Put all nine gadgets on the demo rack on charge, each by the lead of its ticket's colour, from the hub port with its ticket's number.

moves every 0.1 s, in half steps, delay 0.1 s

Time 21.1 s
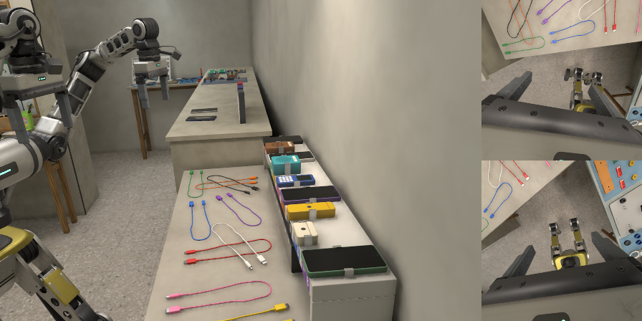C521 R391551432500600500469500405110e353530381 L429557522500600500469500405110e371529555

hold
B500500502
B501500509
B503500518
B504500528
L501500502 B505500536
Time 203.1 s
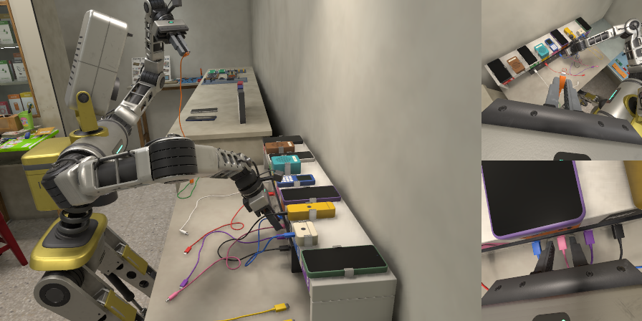C521 R518639469549587502504500400030e462561409 L452523553548571448427500432011e408550607

R485470499 L505502490
R482464497 L506500487
R478456497500498500500 L508502485
R471450495501494502500 L509504482503502501500
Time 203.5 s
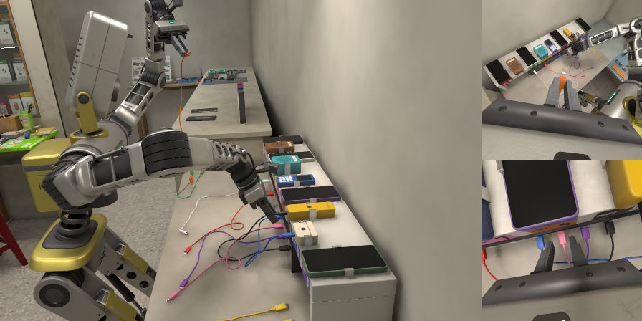C521 R513630469549587503505500400030e459556407 L454524550548571448427500432011e409549606

R461444492499492503500e474466473 L510504480
R453442491499490503500 L511502475
R444440483499484503500 L512502473
R436438473501480502500 L515504470
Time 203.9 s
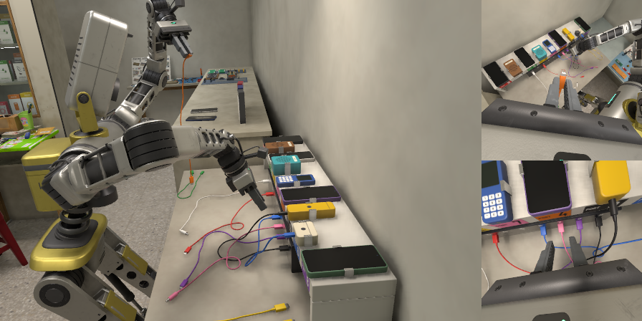C521 R502617466547588507515500401030e453550399 L456524545547572449426500433011e412548604

R430442462501474502500 L518504465501500502500
R425450453500470500500e432498417 L516504465
R428460442498466501500 L516504465
R432466434499462503500 L516506465502500499500
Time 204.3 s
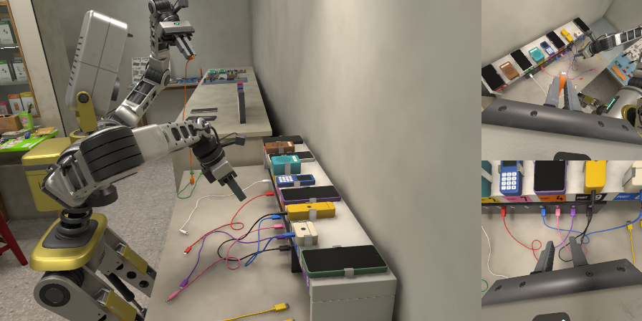C521 R489607457545588516534500406030e438550382 L459525538547572449426500433011e415546601

R438470428501460502500 L518506465503500501500
R442474422500462500500 L520504466e511486484
R450480420498464501500 L517504469
R457484422499466503500 L513504470500500500500
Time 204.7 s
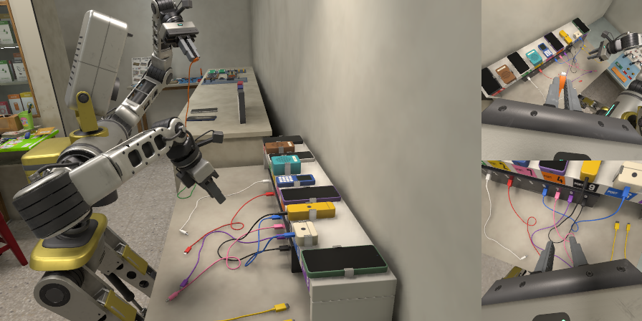C521 R476602442539588528558500419030e419565365 L463526531546573450426500433011e418543598

R463490428499468503500 L514504472
R469494432500470500500 L513504475
R474496441500474500500 L510502480503500501500
R478498446498478501500 L509502482
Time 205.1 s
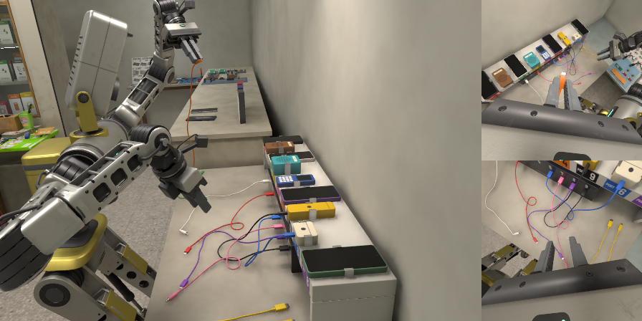C521 R469600428532588536575500434030e406580360 L465527525546574450426500433011e421542595

R483500455498480501500 L507502483
R485500463499484503500 L506502485
R488500470501488502500 L505502490
R492500475500490500500 L506502492
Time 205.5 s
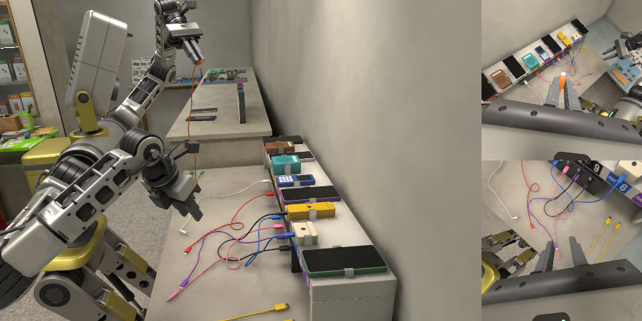C521 R465600419527588539583500443030e401586359 L467528522545574451426501433011e422541593

R494500483 L504500494
R497500491498496501500 L503498495
hold
L500500500
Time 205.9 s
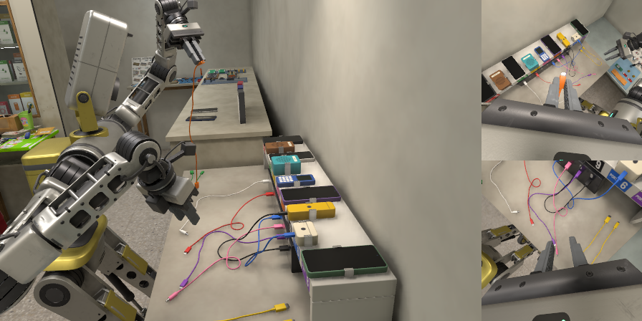C521 R465600417525588539585500447030e400587359 L467527521545574451426500433011e423540592

hold
hold
hold
hold
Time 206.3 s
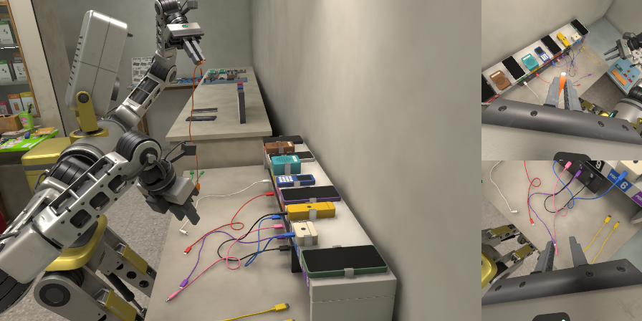C521 R465600417525588539585500447030e400587359 L467528521545574451426500433011e423541593

hold
L501506497501500502500
L504514494
L509526491503498501500
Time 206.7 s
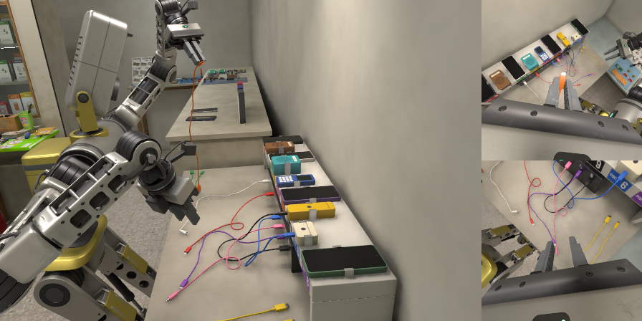C521 R465600417525588539584500447030e400587359 L468530520545575451426500432011e423541593

L513538487503498503500
L517550482504498505500
L522558478504496507500e512510498
L525564475506494506500
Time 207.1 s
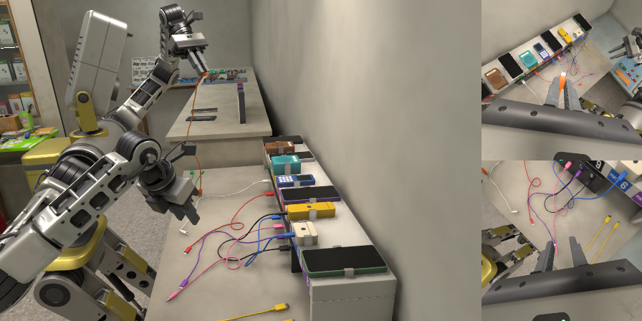C521 R465600417525588539584500447030e400587359 L471539517543578454428500431011e426543593

L524564471506494504500
L525564466506490504500
L526564464504488507500
L528560465504486507500
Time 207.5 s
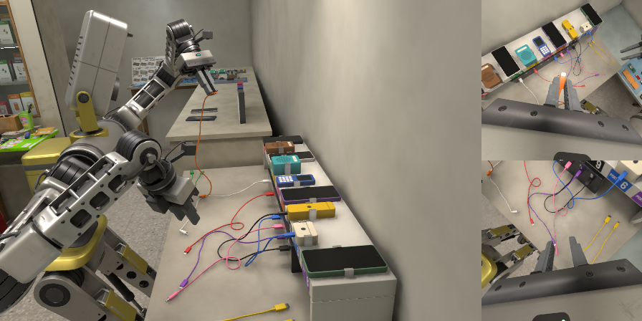C521 R465600417525588539584500447030e400587359 L476553510543581461433500426011e431545590

L529558467504484507500e521496474
L527558468506480506500
L527558466506480504500
L525558462504480505500
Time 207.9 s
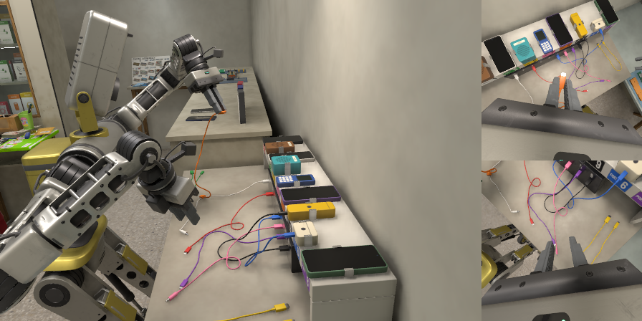C521 R465600417525588539584500446030e400587359 L483567502544585471445500417011e436544583

L527558461502478506500
L525556460503478508500
L523558461504480507500
L522558459504480505500
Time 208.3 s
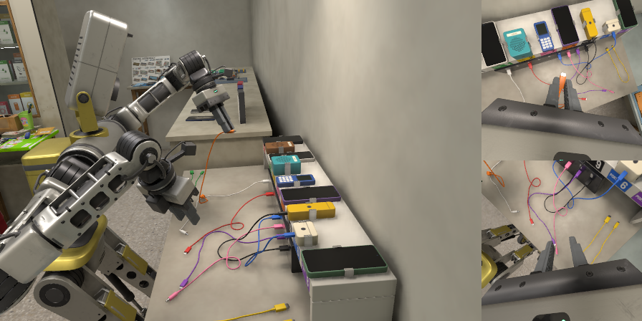C521 R465600417525589539584500446030e400587359 L488578494544588479457500410011e442545573

L521556457502478506500e524500446
L521556457502476506500
L520556458502476506500
L522556459500478506500
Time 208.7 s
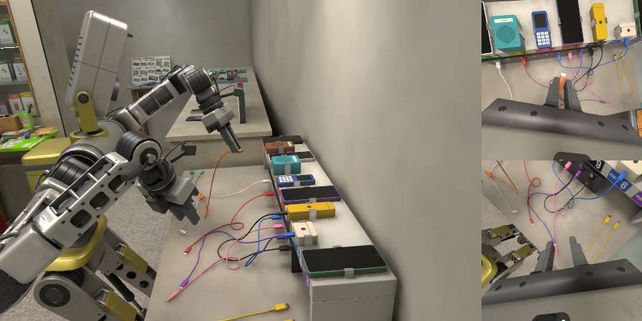C521 R465600417525589539584500446030e400587359 L493592484542590489475500403011e448546560

L527554461500478506500
L529554461502478506500
L532556462501478504500
L537556465499478504500
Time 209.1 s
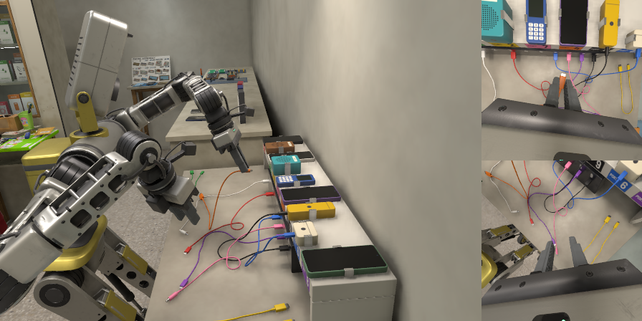C521 R465600417525589539584500446030e400587359 L499603476539592497491500400011e452551547

L540554470499478504500e513528439
L544552475501480502500
L544550481500486500500
L544542492500492500500
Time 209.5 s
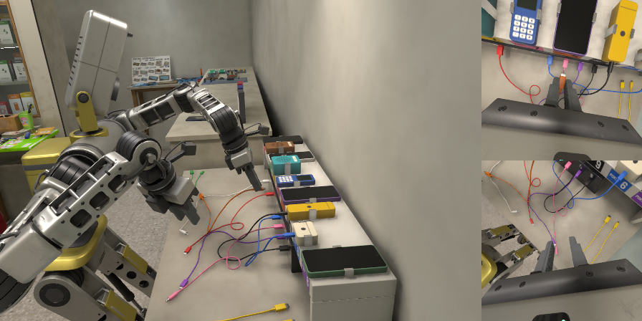C521 R465600417525589539584500446030e400587359 L508615471537593502504500400011e455558535

L540530499
L527516499
L516508499
L506504500
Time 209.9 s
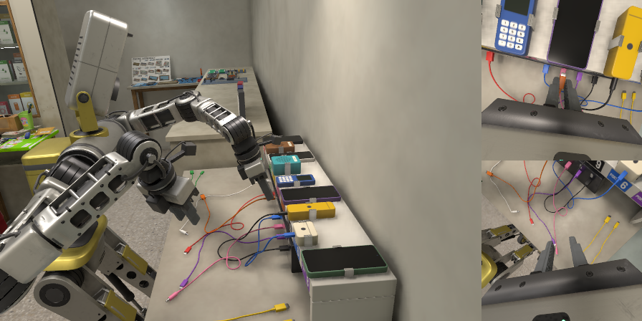C521 R465600417525588539584500447030e400587359 L514618471538593502505500400011e456563531

hold
hold
hold
L502496499498500501500
L504494499
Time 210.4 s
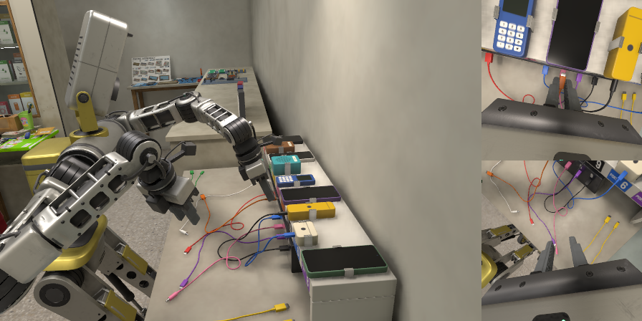C521 R465600417525588539584500447030e400587359 L514618471538593502505500400011e456563531

L508496499
L508498499
hold
hold
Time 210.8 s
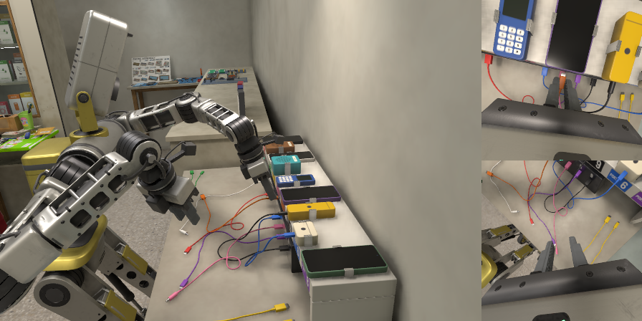C521 R465600417525588539584500447030e400587359 L515617471537593501505500400011e456563531

L500498500
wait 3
L500500500501500502500
L502502499
hold
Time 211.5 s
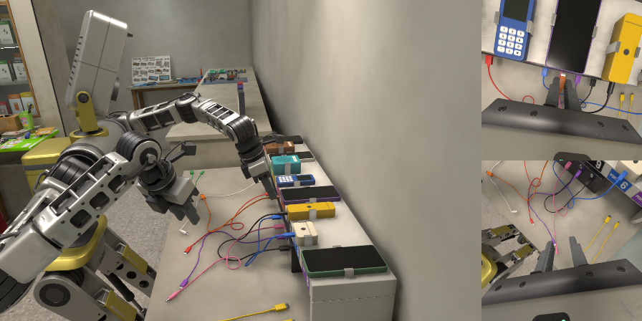C521 R465600417525588539584500447030e400587359 L515617471537593502505500400011e455564530

L504502499
hold
L504500499
hold
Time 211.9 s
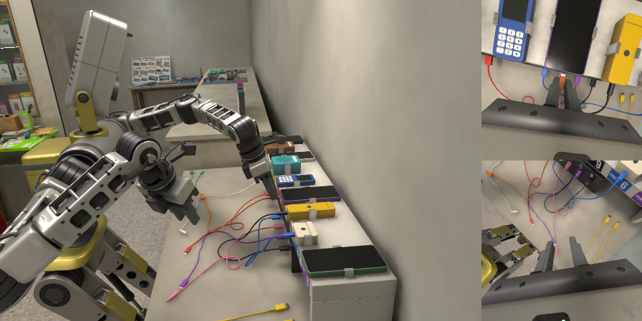C521 R465600417525588539584500447030e400587359 L516617471537593502505500400011e455564529

L504500501
hold
L505500503
L507500502
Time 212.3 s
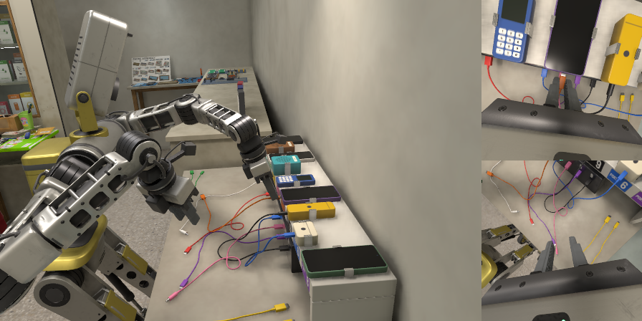C521 R464600417525588539584500447030e400587359 L516617470536593502505500400011e455564529

hold
L509500501
L511500501
L511500503
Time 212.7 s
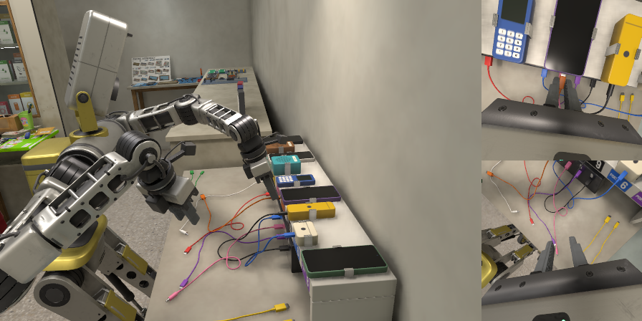C521 R464599417525588539584500447030e400587359 L516617470536593502505500400011e455565528

L513500502
hold
L513502502
L513502502
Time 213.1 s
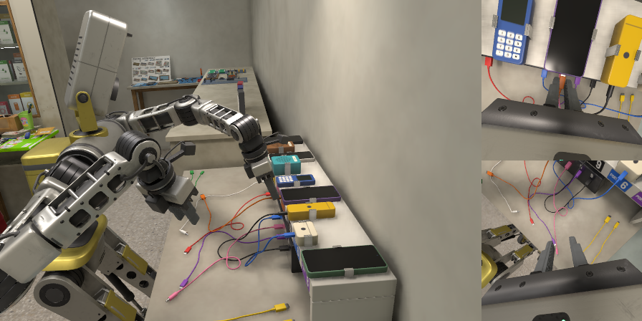C521 R464599417525588539584500447030e400587359 L517617471535594502505500400011e455565528

L513502502
L511500503
L513502502
hold
